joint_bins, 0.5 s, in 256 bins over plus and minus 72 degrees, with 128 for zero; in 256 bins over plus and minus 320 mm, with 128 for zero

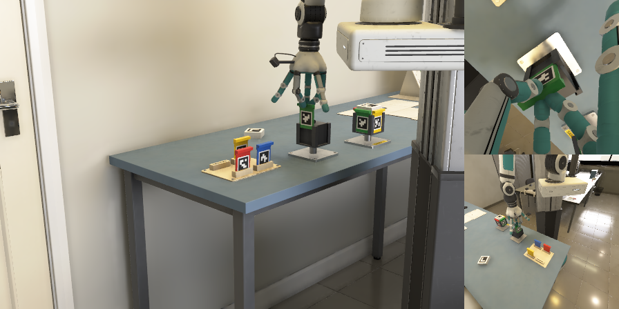R joints 63 30 135 7 15 61, 230 -313 985, 3 1 -100, -65 -76 -3, 7, tips 0 -12 146, 95 -31 143, 6 10 146, -7 10 146, -95 -31 143. Torso joints 862. Base. Camera 277 1360 1292, 10 -96 -27, -100 -10 -2

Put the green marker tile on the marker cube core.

128 140 124 134 119 121 0 128 122 133 127 128 129 130 133 132 126 133 132 129 128 129 128 128 128 128
